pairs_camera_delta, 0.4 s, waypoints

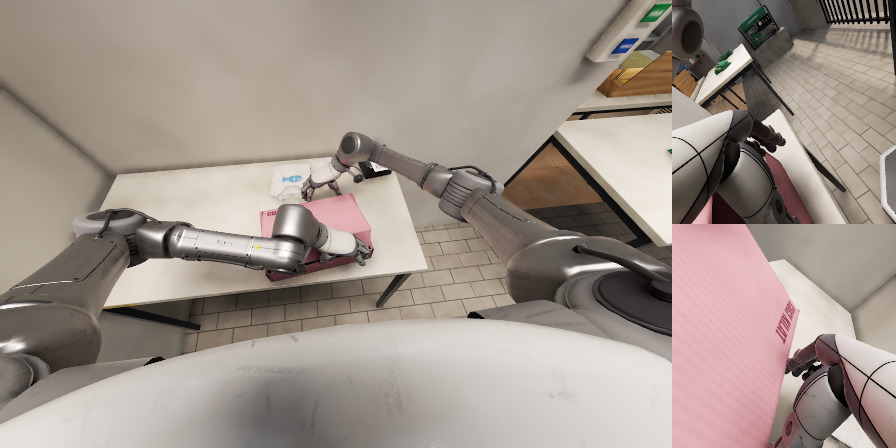R -47 -95 821, 0 51 86, -99 12 -8, 102, tips 9 -10 133, 24 105 137, 6 112 135, -12 113 132. L 18 110 651, 0 51 86, -100 7 -4, 100, tips 10 4 134, 25 -111 135, 7 -112 136, -12 -113 132. Base. Camera 723, 0 -51 -86

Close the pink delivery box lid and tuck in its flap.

R: position x=+1 y=+2 z=+0 rotation rx=+0.0 ry=-0.1 rz=-0.7 grip=-2 thumb thumb_x=+0 thumb_y=+0 thumb_z=+0 index index_x=+4 index_y=-2 index_z=+0 middle middle_x=+0 middle_y=+0 middle_z=+0 ring ring_x=+0 ring_y=+0 ring_z=+0 | L: position x=-2 y=-3 z=+7 rotation rx=+1.4 ry=-0.4 rz=+0.3 grip=+1 thumb thumb_x=-1 thumb_y=+2 thumb_z=+0 index index_x=+0 index_y=-2 index_z=+0 middle middle_x=+0 middle_y=+0 middle_z=+0 ring ring_x=-1 ring_y=+1 ring_z=+0 | base forward=-1 left=-1 turn_left=+0.0
